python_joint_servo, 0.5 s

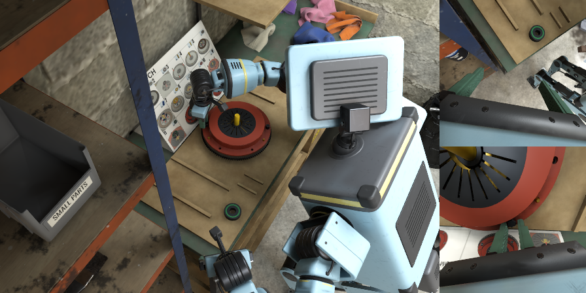R joints 134 -1 -98 46 -77 91 30, 642 -15 71, 0 0 -100, -29 96 0, 21. L joints 150 115 -79 138 119 -93 -15, 289 398 154, 33 -35 -88, -72 -70 0, 110. Torso joints 299. Base. Camera 89 724 1237, 31 -48 -82, -84 -55 0
right.servo_j([2.335, -0.017, -1.708, 0.800, -1.349, 1.594, 0.519])
right.gripper.move(0.021)
left.servo_j([2.612, 1.999, -1.372, 2.409, 2.078, -1.630, -0.266])
left.gripper.move(0.110)
torso.move(0.299)
base.move(0.000, 0.000, 0.000)

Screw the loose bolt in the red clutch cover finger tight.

right.servo_j([2.322, -0.019, -1.672, 0.811, -1.384, 1.608, -0.165])
